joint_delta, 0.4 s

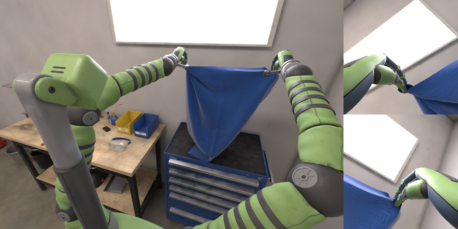R joints 76 19 91 73 -49 13 8, 722 -471 1588, 85 0 -52, 52 0 85, 0, tips 13 30 147, 23 44 144, 5 43 143. L joints -76 32 -56 73 -81 22 86, 732 -17 1588, 85 0 -52, -52 0 -85, 0, tips 14 -30 147, 23 -43 143, 5 -45 144. Torso joints 523. Camera -174 -262 1761, 83 29 -48, 33 -94 -1

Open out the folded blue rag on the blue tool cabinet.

R519501586424512495458500t504531496i495483491m500491495 L433476459452424520524500t503469496i496514492m500510495
